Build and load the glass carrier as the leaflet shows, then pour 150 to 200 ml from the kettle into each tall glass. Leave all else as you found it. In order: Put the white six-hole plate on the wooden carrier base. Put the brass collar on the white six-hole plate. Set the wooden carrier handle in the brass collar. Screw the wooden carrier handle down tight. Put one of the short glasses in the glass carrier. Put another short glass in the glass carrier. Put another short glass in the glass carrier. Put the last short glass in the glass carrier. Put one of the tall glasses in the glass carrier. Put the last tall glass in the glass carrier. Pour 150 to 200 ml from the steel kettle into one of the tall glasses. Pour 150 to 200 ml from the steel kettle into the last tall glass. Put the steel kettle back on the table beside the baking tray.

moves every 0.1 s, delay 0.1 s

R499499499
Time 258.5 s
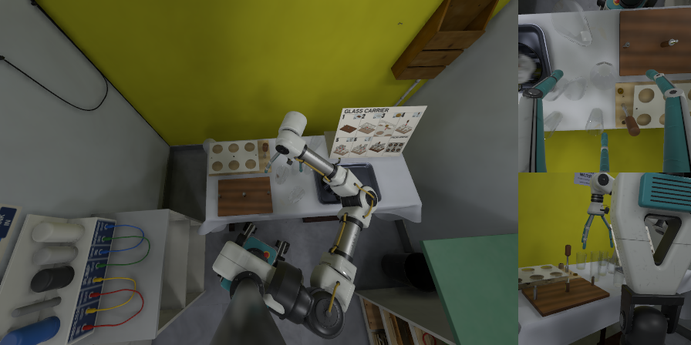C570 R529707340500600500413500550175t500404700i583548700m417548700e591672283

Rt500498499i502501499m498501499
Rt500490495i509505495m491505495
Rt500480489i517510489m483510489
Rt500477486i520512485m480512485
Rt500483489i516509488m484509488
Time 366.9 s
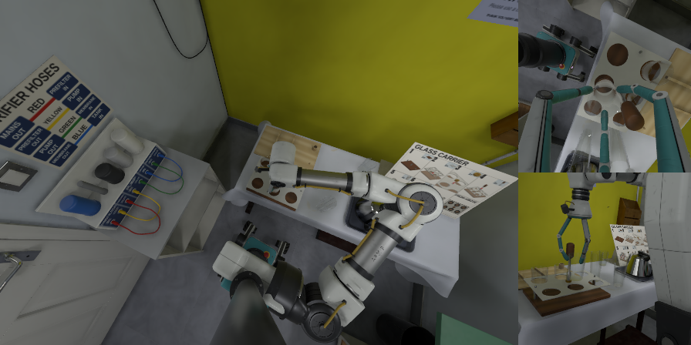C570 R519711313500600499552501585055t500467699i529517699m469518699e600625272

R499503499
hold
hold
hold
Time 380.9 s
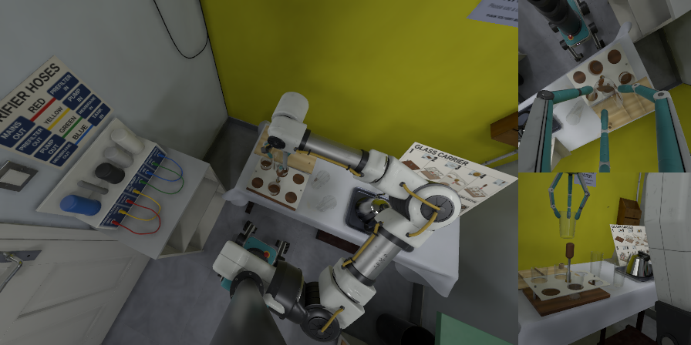C570 R519674327501600500493500600055t500467699i531518699m471517699e589607269

R449530491
R461539493
R474544495
R484547497
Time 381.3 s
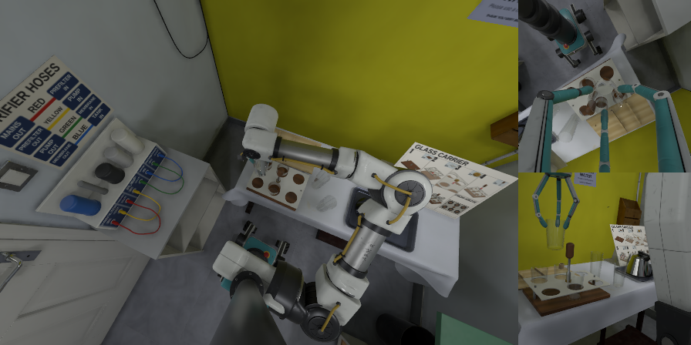C570 R501684324501600500494501600055t500467699i531518699m471517699e579611279

R492548498
R497547498e502520510
R499546498e503518508
R498546499
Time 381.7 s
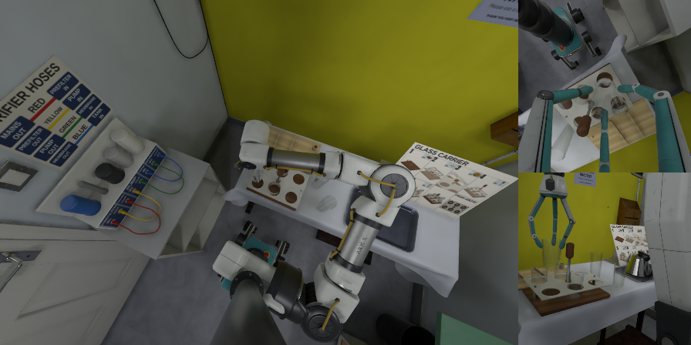C570 R498698323501600499494501600055t500467699i531518699m471517699e579616282

R498540499
R498530500
R499517500
R499508499
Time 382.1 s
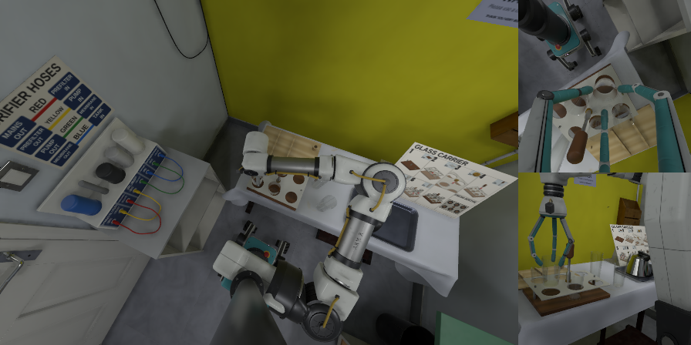C570 R498713323500600499494501600055t500467699i531518699m471517699e579623285

hold
hold
hold
hold
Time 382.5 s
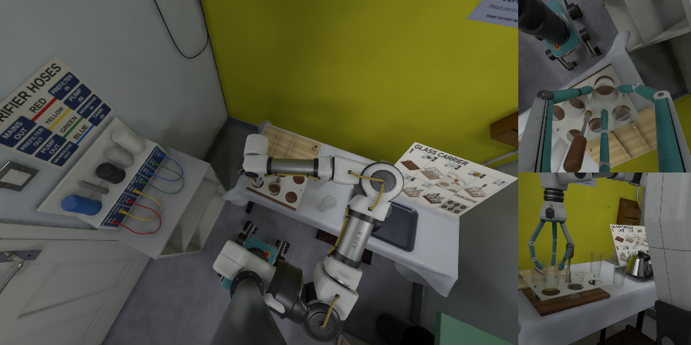C570 R498714323500600500494500600055t500467699i531518699m471517699e579623285

hold
hold
R499499500
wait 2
R500506500
R501513500
R501522499
R499526499
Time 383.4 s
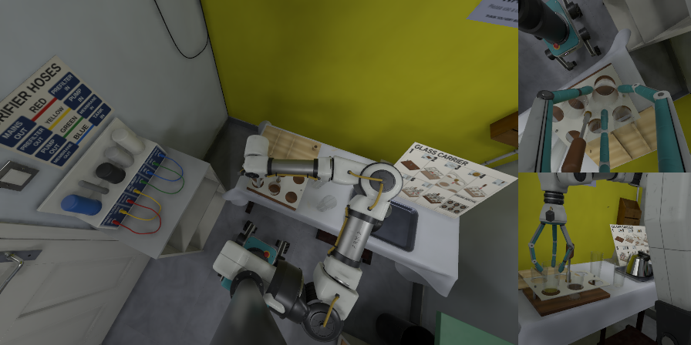C570 R499718324500600500494500600055t500467699i531518699m471517699e580625286

R499526498
R499522499
R499517499501500500500
R499513499
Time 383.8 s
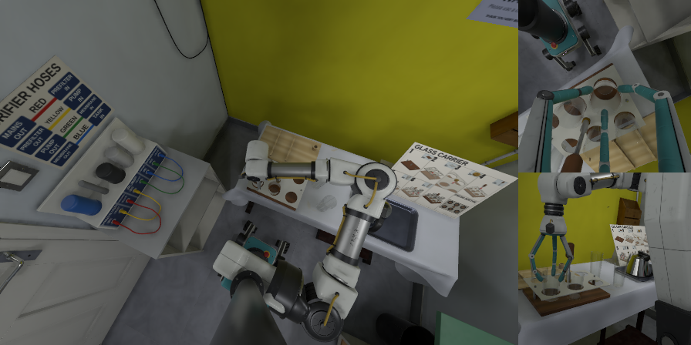C570 R499726323500600500494500600055t500467699i531518699m471517699e580629287

R499509499
R499507499
hold
hold
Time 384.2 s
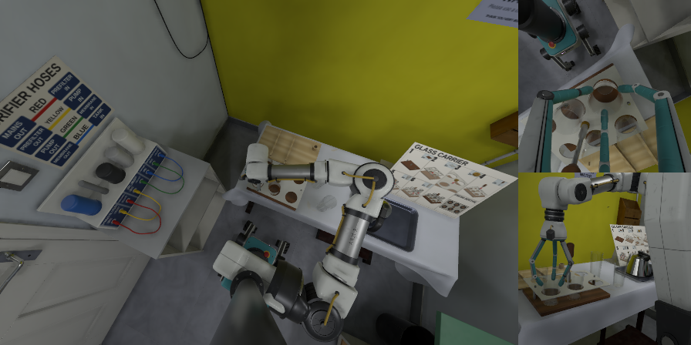C570 R499729323500600500494500600055t500467699i531518699m471517699e580631288

hold
Rt500510498i487491497m513492497
Rt500503499i496497499m505497499
R499498500t500499500i501500500m499500500
R499496500t500499500i501501500m499501500e500496499
R499488500t500499500i501501500m498501500
R499477500t500498500i502501500m498501500
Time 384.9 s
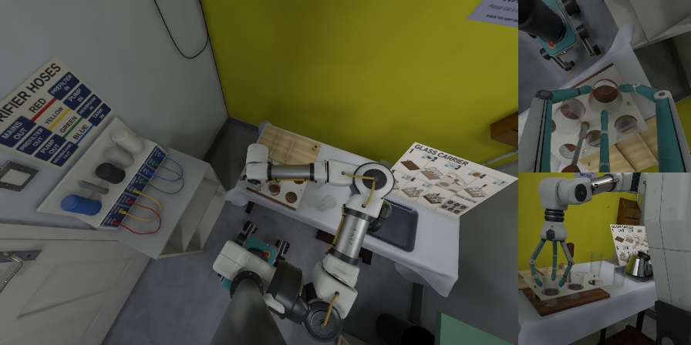C570 R499728323500600500494500600060t500465699i533519699m469518700e579629287

R499461499t500494500i505503500m495503500
R500449499t500487500i509505500m491505500
R502441501500501499500t500486500i510506500m490506500
R507438502499502499500t500492500i506503500e504471485
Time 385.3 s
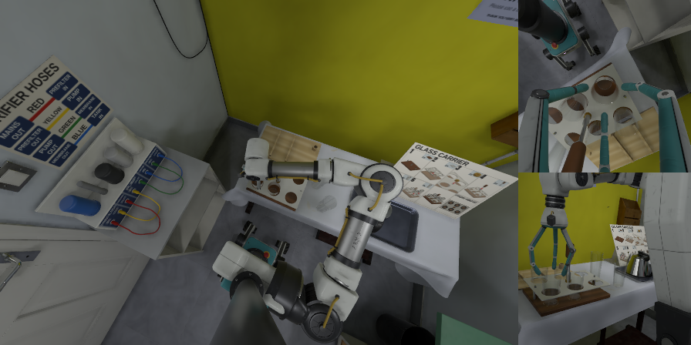C570 R499716323500600501494499600078t500454699i540523699m462522700e580624285

R518441506499503499500i502501500e511474482
R531447509499505500500e519479479
R544460513500507500500m499501500
R555473517500509500500
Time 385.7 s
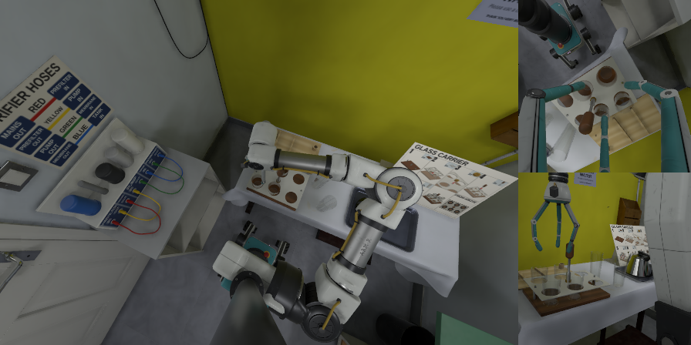C570 R508696326500600500499500600088t500449699i544525699m457525700e586615278

R562484518500510500500
R565491517500510500500
R566496514500510499500e534506476
R566498510500510499500e532505475
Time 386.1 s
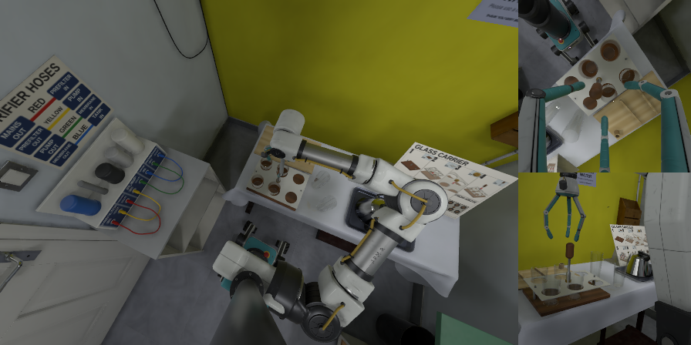C570 R526692331500600500508500600088t500449699i544525699m456525700e594616272

R565498504500511499500
R565497497500511499500
R566499490500511499500
R566501485500511499500
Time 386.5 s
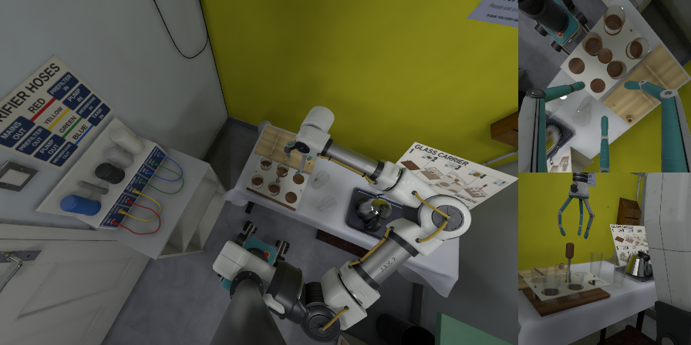C570 R547692332500600500520500598088t500449699i544525699m456525700e605617262

R566503481500510499500e534509459
R564506480500510499500e532510458
R556515482500509500500e528513463
R546525485500507500500
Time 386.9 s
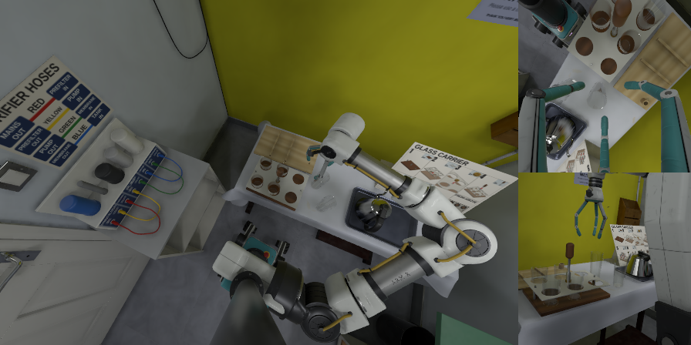C570 R571694325500600501533499595088t500449699i544525699m456525700e618621246

R530534489499505500500
R517537493
R506529497
R501519499500501499500
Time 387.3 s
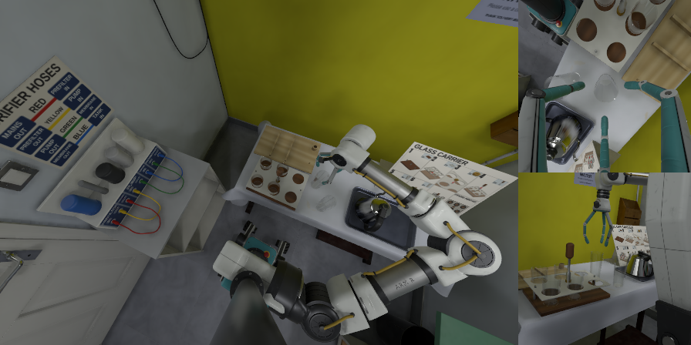C570 R578704323500600500537500593088t500449699i544525699m456525700e622627243

R499509500
R499504500
hold
hold
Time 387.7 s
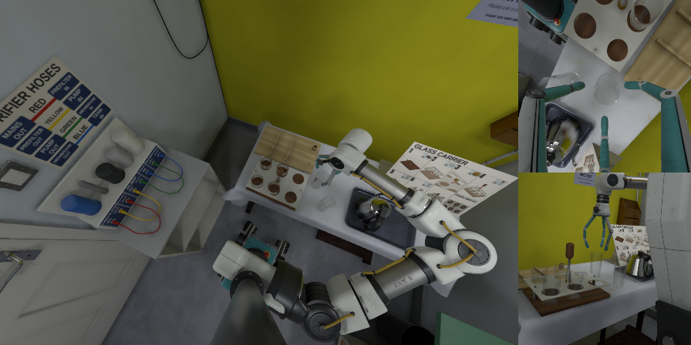C570 R579708323500600500537500593088t500449699i544525699m456525700e623629243

hold
R499507502
R500516504
R501526504
R501529503
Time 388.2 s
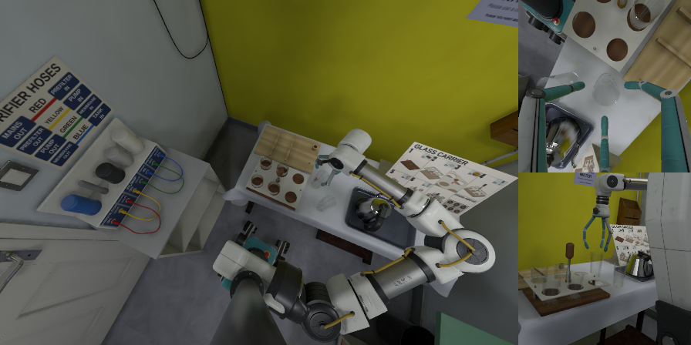C570 R579710324500600500537500593088t500449699i544525699m456525700e623630244

R500525500e503511501
R499517500501500500500
hold
hold
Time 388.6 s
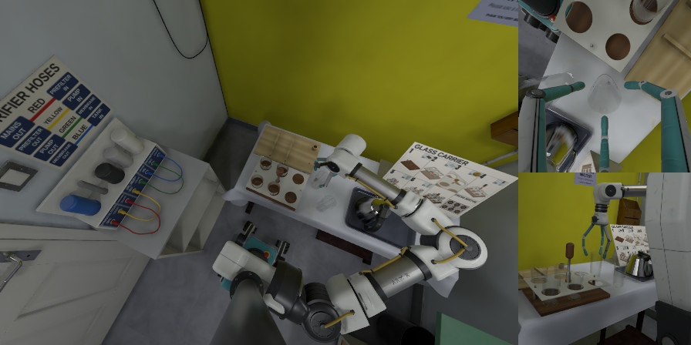C570 R579718324500600500537500593088t500449699i544525699m456525700e623633244

hold
hold
Rt500505500i496497500m504497500
hold
Rt500505500i496498500m504498500
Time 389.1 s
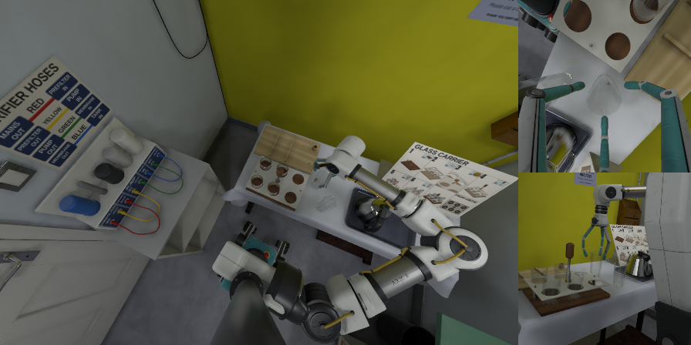C570 R579719324500600500537500593083t500452699i542524699m458524700e623633244

Rt500505500i495498500m505498500
Rt500505500m505498500
Rt500505500i496498500m504497500
Rt500505500i496497500m504497500
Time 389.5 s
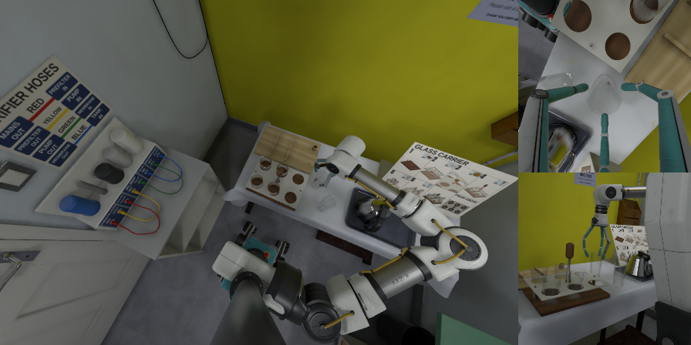C570 R579719324500600500537500593071t500459699i537521699m464521700e623633244

Rt500505500i496497500m504497500
Rt500505500i496497500m505498500
Rt500505500i496498500m505498500
Rt500505500i496498500m505497500
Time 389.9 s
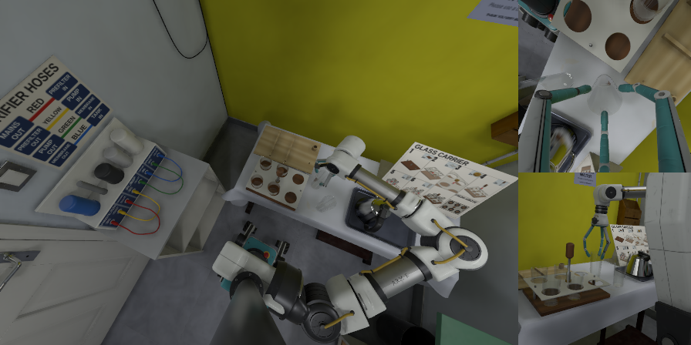C570 R579719324500600500537500593060t500464699i533519699m468518700e623633244

Rt500502499m503498499
Rt500507499i490494498m509494498
Rt500512497i483490496m516491496
Rt500514497i481489495m518490495
Ri482490495
R498494499m518490495
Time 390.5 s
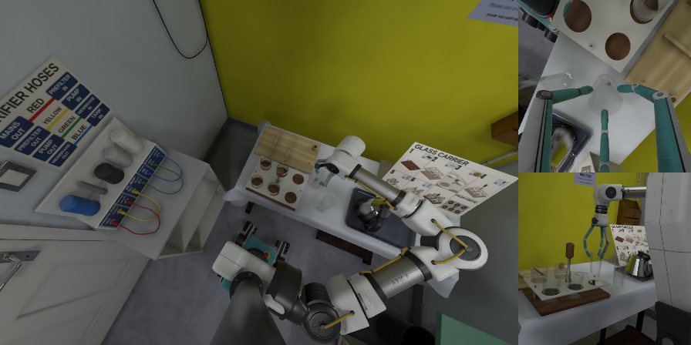C570 R579719324500600500537500593055t500467699i531517699m471517699e623633244

R498484499
R498469499
R499453499
R493445499500502500500e493476498
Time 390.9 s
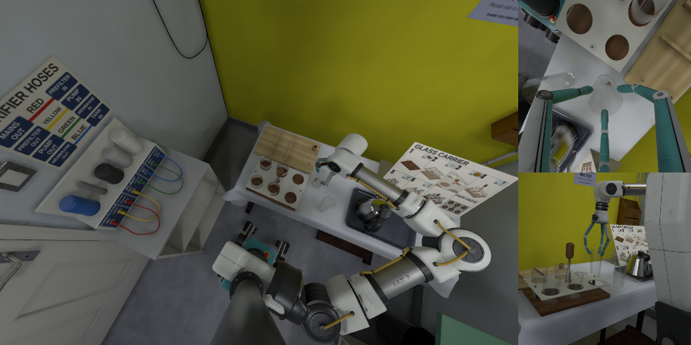C570 R579714324500600500537500593055t500467699i531517699m471517699e623632243

R481446501500507500500e489472502
R464458504500512500500
R448475507500518500500
R440490509499521500500
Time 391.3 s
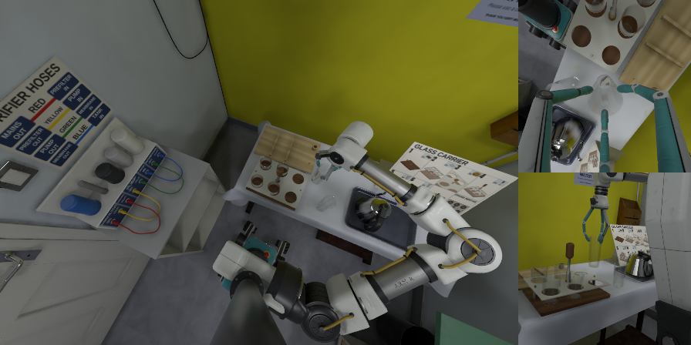C570 R573699325500600501545499589055t500467699i531517699m471517699e620624244

R439498509499521500500e473486532
R450503507500518500500
R467507504500512500500
R483508502
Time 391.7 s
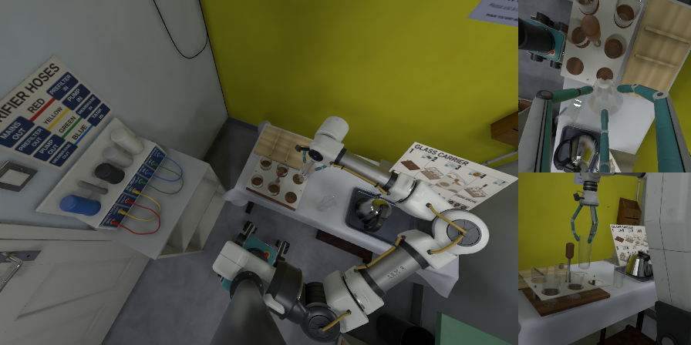C570 R555699328501600500564500576055t500467699i531517699m471517699e611618255

R493506501
hold
hold
R498499499
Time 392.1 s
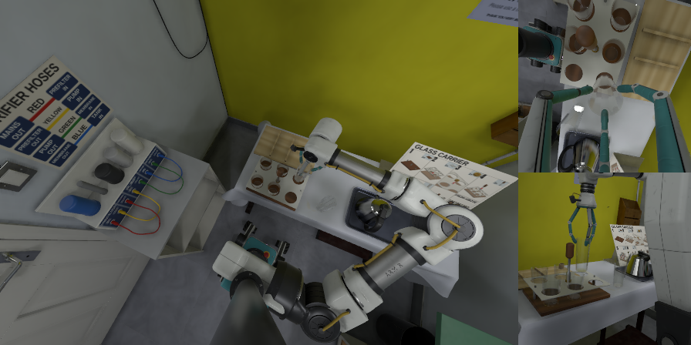C570 R553701328500600500566500575055t500467699i531517699m471517699e610619257

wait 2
R498505499
R498513499
R498521498
R498525498
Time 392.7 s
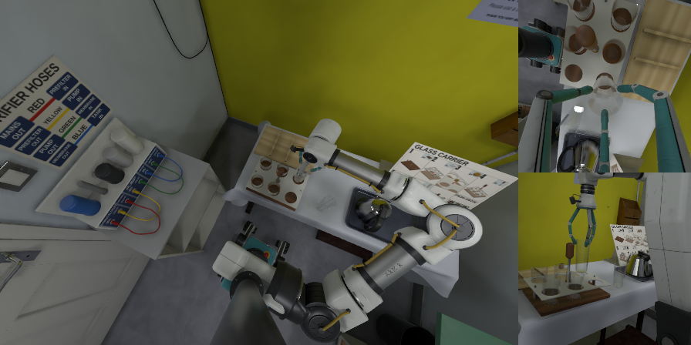C570 R553703328500600500566500575055t500467699i531517699m471517699e610620257

R499525498
R499522499
R499517499e503508501
R499513500e501504501
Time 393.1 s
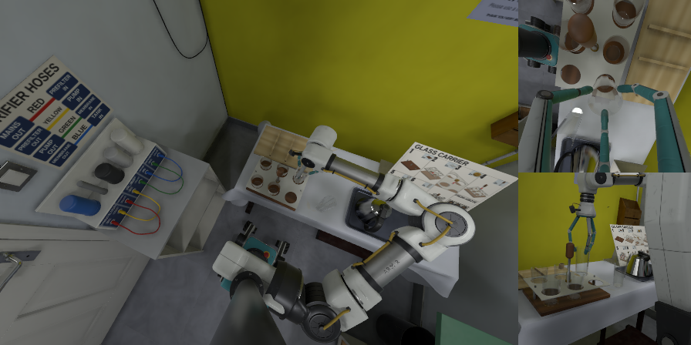C570 R553711327500600500566500575055t500467699i531517699m471517699e611624258

R499509500e501504501
R499506499
R499503500
Ri481490495m518491495
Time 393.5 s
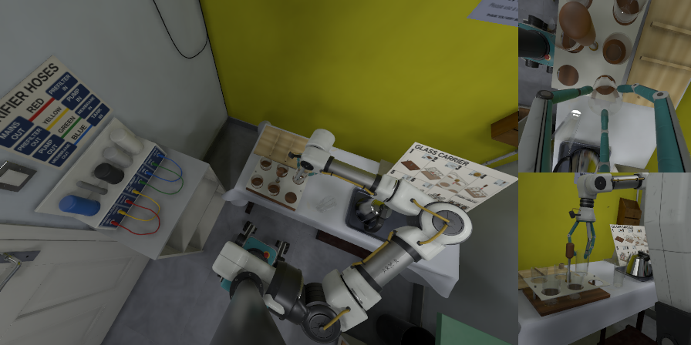C570 R553714327500600500566500575055t500467699i531517699m471517699e611625258

R498499499
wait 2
Rt500506499i490495498m509495498
R499498500t500499500i500500501m500500501
Ri501500500m499500500
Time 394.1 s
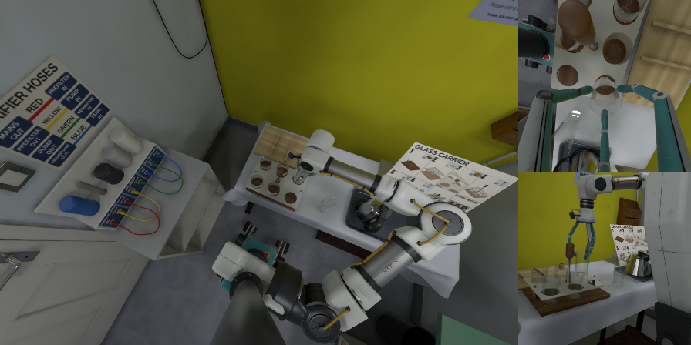C570 R553715327500600500566500575056t500466699i531518699m470517699e611625258

R499496500t500499500i501501500m499501500
R498489500t500498500i501501499m499501499
R499480499t500497500i502501500m498501500
R505471492500503500500t500491500i507504500m493504500
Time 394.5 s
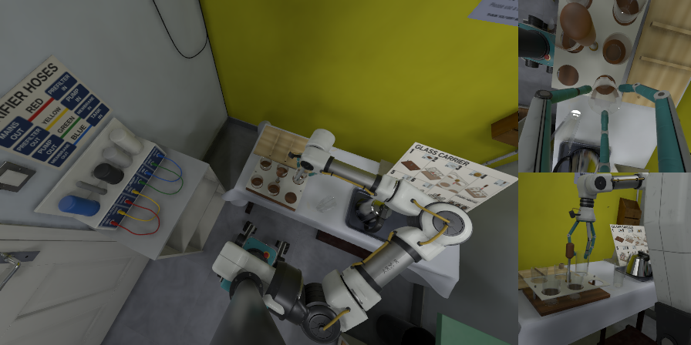C570 R553713327500600500566500575061t500464699i533519699m468519699e611624258

R513467482500505500500t500487500i511506500m489506500
R523475468500509500500i508505500e520488462
R532484458500511500500
R537493451500513500500i501501500m498501500
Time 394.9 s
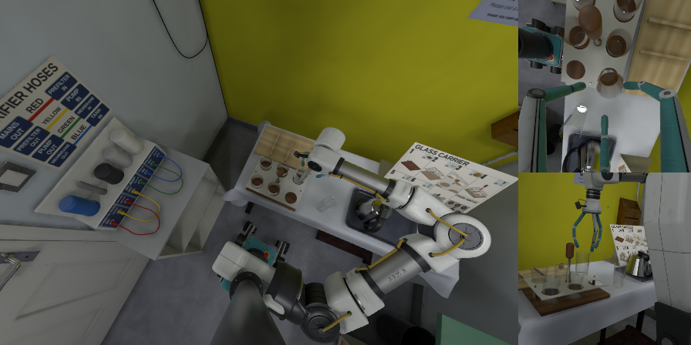C570 R559704319500600500572500570086t500450699i543525700m458525699e616620248

R539497448499514500500
R540499448499515500500
R539499449499515500500e525510437
R537501452499514500500e520510440
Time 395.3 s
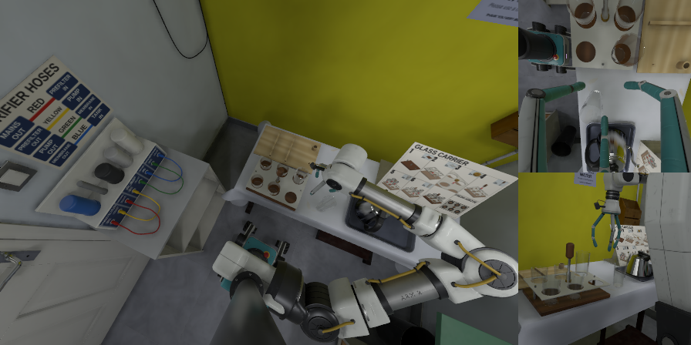C570 R571704305500600501581500559087t500450699i543525700m457525700e623622234

R532504458499512499500e517513446
R521508470499508499500
R511510483
R504508493
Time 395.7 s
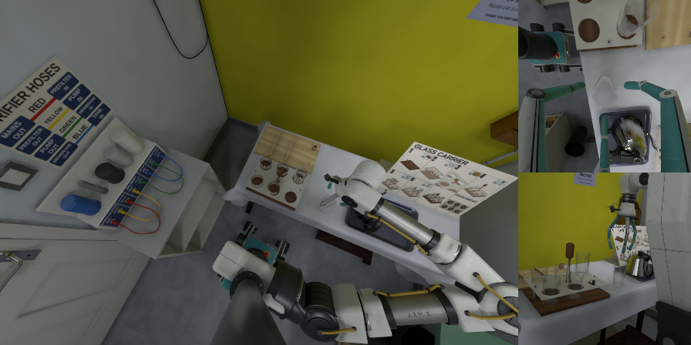C570 R580706293500600500587500548087t500450699i543525700m457525700e629625217

hold
R499501499
R499500499
hold
hold
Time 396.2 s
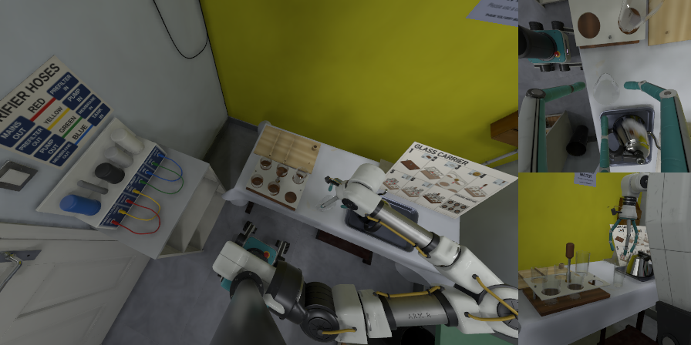C570 R581708292500600500588500548087t500450699i543525700m457525700e630627215

hold
R500507501
R502517502
R502526502
R501529501
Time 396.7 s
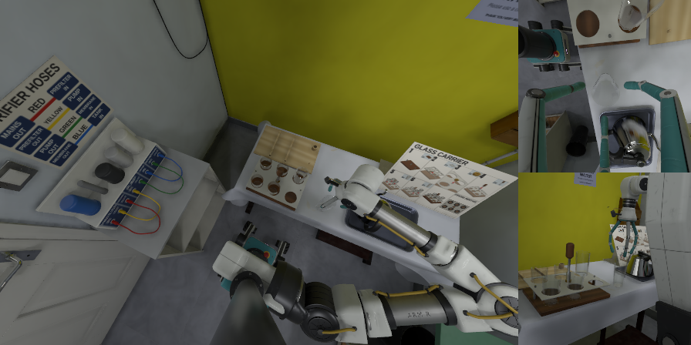C570 R582712292500600499588500548087t500450699i543525700m457525700e630629216

R500524500501500500500
R499516500
hold
R498503500
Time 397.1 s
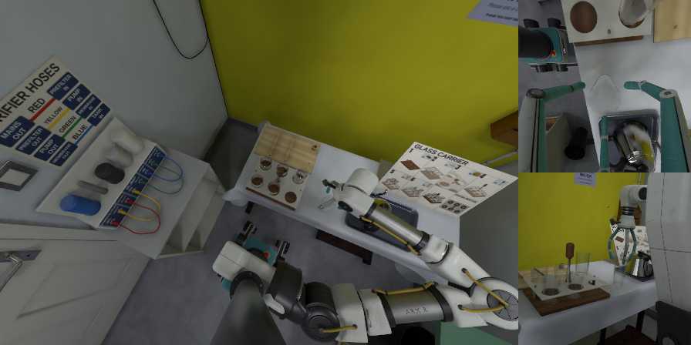C570 R582719292500600500588500548087t500450699i543525700m457525700e631632216

hold
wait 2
Rt500503501i498499500m502499500
Rt500505501i496498500m504497500
Rt500505500
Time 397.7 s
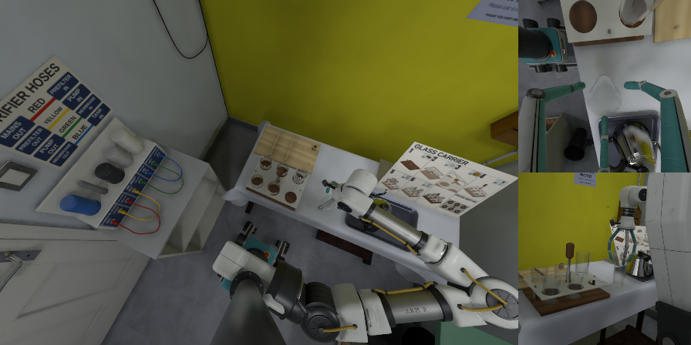C570 R582719293500600500588500548084t500452700i543525700m458524700e631633216

Rt500505500i496497500m504498500
Rt500505500i496497500m505498500
Rt500505500i496497500m505498500
Rt500505500i495498500m504497500
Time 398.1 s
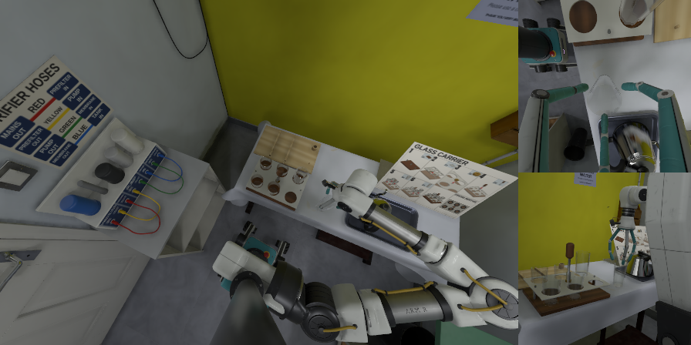C570 R582719293500600500588500548071t500459700i537521700m463521700e631633216

Rt500505500i495498500m504497500
Rt500505500i495498500m504497500
Rt500505500i496497500m505498500
Rt500501500i496497500m505498500
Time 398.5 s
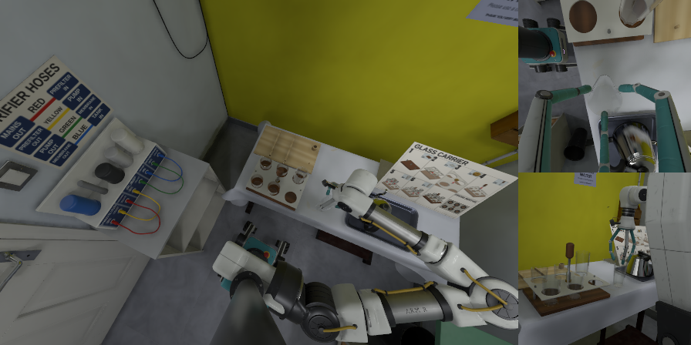C570 R582719293500600500588500548061t500464700i532519700m468518700e631633216

Ri500499500m505497500
Rt500505499i495497499m504497499
Rt500512497i488493497m510494497
Rt500517496i481489495m516491495
Ri481488495m517490495
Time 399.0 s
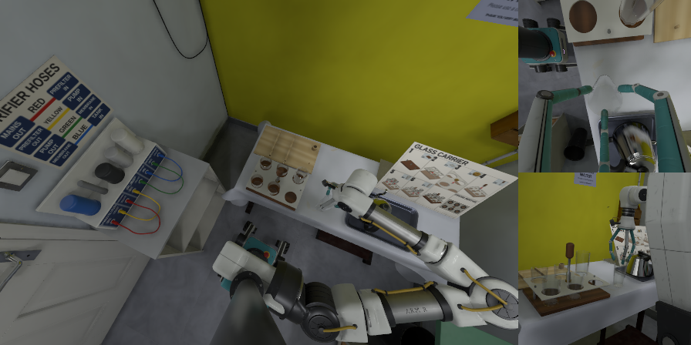C570 R582719293500600500588500548056t500466699i531518700m471517700e631633216

hold
Rt500514497
R499497499
R499488499e499494495
R498476499
R497459500
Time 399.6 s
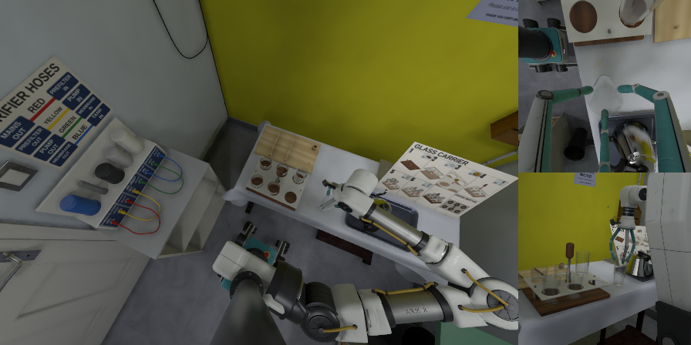C570 R582718292500600500588500548055t500467699i531519700m472517699e631632216

R493446501
R481444504500498500500
R465450507499496500500e486469518
R449467512499494500500e483470532
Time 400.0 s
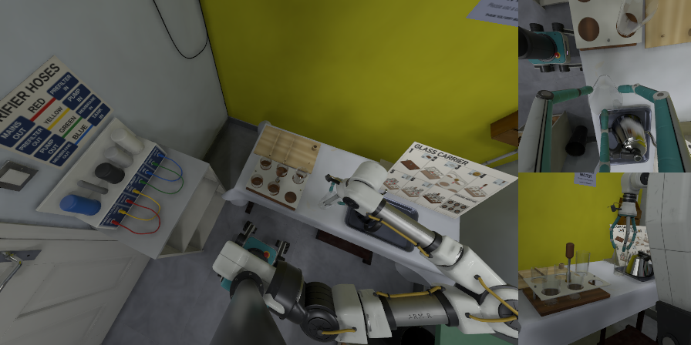C570 R578701294500600501587500549055t500467699i531519700m472517699e628623217

R437483516499493500500e478473546
R431493517500492500500e475477551
R429497516500492500500e472479552
R431499515500492501500
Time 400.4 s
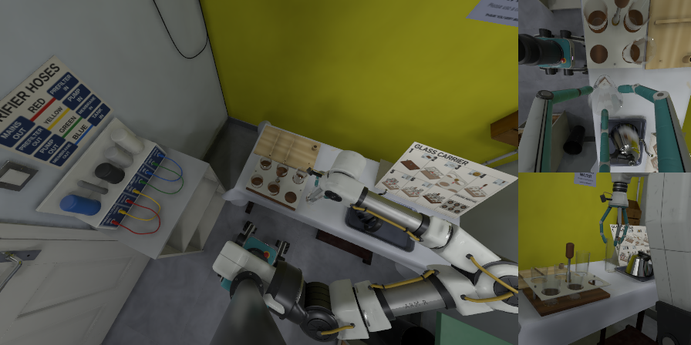C570 R557697299501600500583499557055t500467699i531519700m472517699e620614234

R437503513500493501500
R454508510
R473511505
R488509502
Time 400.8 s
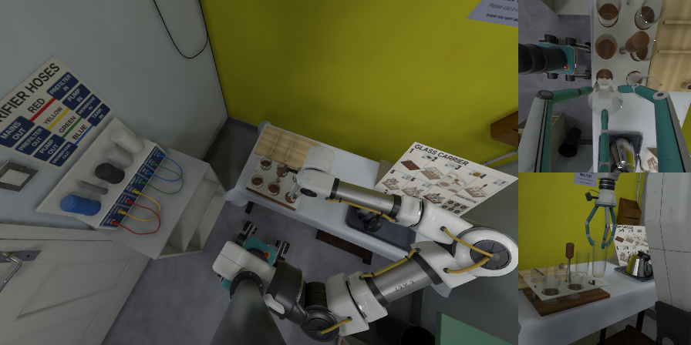C570 R542699303500600500579500561055t500467699i531519700m472517699e612611247

R496506499
Ri482487495
hold
hold
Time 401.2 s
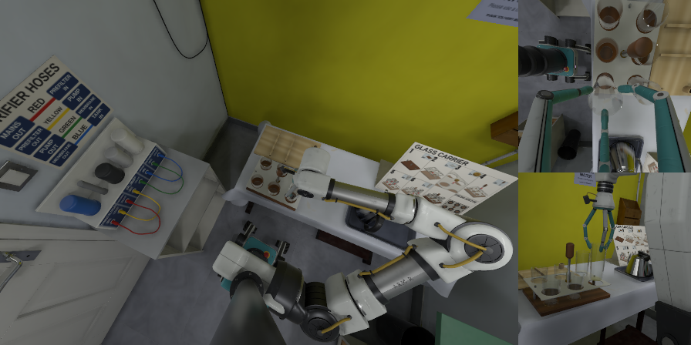C570 R541701303500600500579500561055t500467699i531518700m472517699e612612248

hold
R498505499
R498513499
R498521500
R499525500
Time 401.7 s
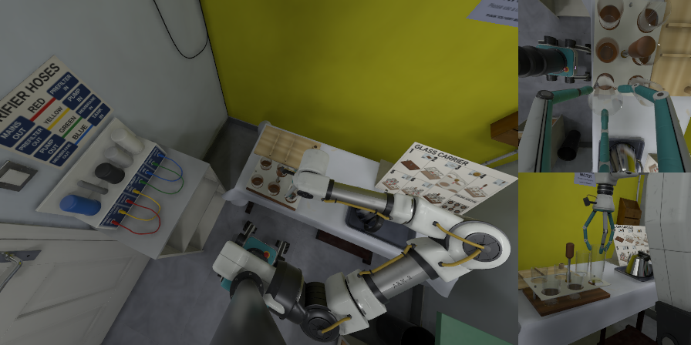C570 R541704303500600500579500561055t500467699i531518700m472517699e613614249

R499525500e501511507
R499523500
R499517499
R498513499
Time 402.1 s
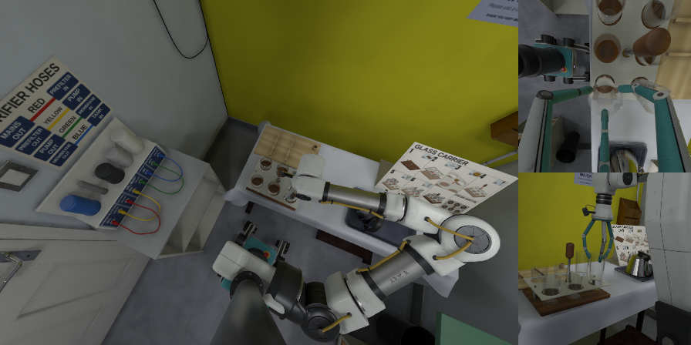C570 R541712303500600500579500561055t500467699i531518700m472517699e613616251

R498509499
R498506499
R499503500
hold
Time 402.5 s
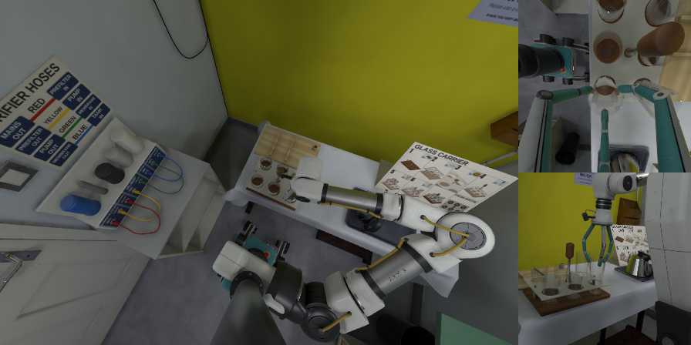C570 R541715303500600500579500561055t500467699i531518700m472517699e613618252

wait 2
Rt500510498i486490496m512493497
Rt500503499i495496499m504497499
R499498499t500499500i501500500m499500500
R499497499t500499500i501501500m499501500
R498491499t500499500i502501500m499501500
R498484499500499499500t500498500i502501500m498501500
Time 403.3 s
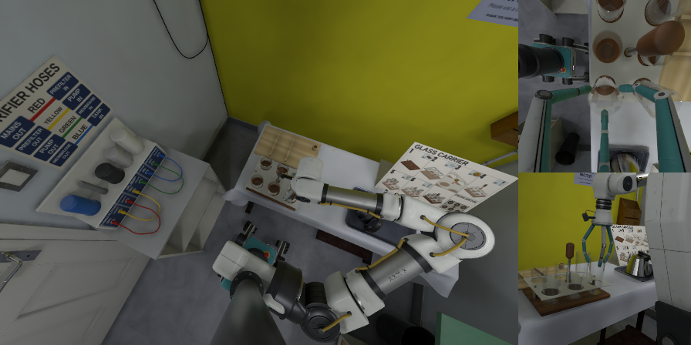C570 R541715303500600500579500561059t500465699i533519700m470517699e613618252

R498474500t500494500i504502500m495503500
R499468500t500488500i509505500m490506500
R499473500500500500500t500488500i510505500m489507500
Ri506503500m492505500
